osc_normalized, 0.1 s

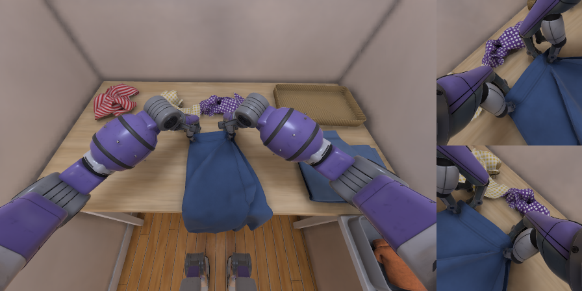R 517 -41 818, -13 3 -99, 96 26 -12, 2, tips 16 39 123, 23 55 125, 6 56 124, -10 40 62. L 505 93 819, -14 -3 -99, -95 29 12, 0, tips 16 -40 123, 23 -55 124, 5 -55 123, -10 -40 63. Base. Head 0 57. Camera 150 0 1315, 54 0 -84, 0 -100 0

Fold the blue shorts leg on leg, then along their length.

[0.003, -0.002, 0.002, 0.000, 0.000, 0.000, 1.00, 0.000, 0.000, 0.000, 0.000, 0.000, 0.000, 0.000, 0.000, 0.000, 0.000, 0.003, -0.009, 0.003, -0.001, 0.002, 0.000, 0.000, 0.000, 1.00, 0.000, 0.000, 0.000, 0.000, 0.000, 0.000, 0.000, 0.000, 0.000, 0.000, 0.001, -0.006, 0.000, 0.000, 0.000, 0.000, 0.000]
